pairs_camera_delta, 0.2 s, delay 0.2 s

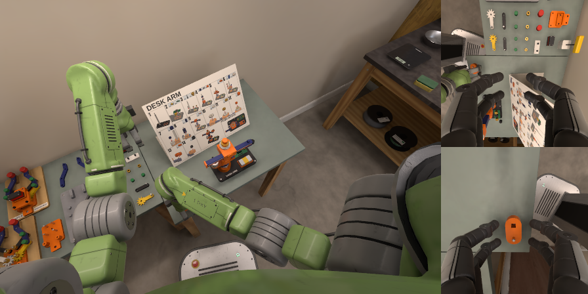R -139 228 838, 1 49 87, 54 73 -42, 51, tips 18 -34 147, 18 33 146, -18 33 146, -18 -33 146. L -290 -27 703, 0 49 87, -49 -76 42, 37, tips 19 27 146, 18 -26 146, -18 -26 146, -18 26 146. Base. Camera 873, 0 -49 -87

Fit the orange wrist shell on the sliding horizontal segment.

R: position x=+0 y=+7 z=+12 rotation rx=+0.1 ry=-0.1 rz=+0.1 grip=-1 thumb thumb_x=+0 thumb_y=+1 thumb_z=+0 index index_x=+0 index_y=+0 index_z=+0 middle middle_x=+0 middle_y=-1 middle_z=+0 ring ring_x=+0 ring_y=+1 ring_z=+0 | L: position x=+0 y=+0 z=+0 rotation rx=+0.0 ry=-0.1 rz=+0.0 grip=+1 thumb thumb_x=+0 thumb_y=+0 thumb_z=+0 index index_x=+0 index_y=+0 index_z=+0 middle middle_x=+0 middle_y=+0 middle_z=+0 ring ring_x=+0 ring_y=+0 ring_z=+0 | base forward=+0 left=+0 turn_left=+0.0
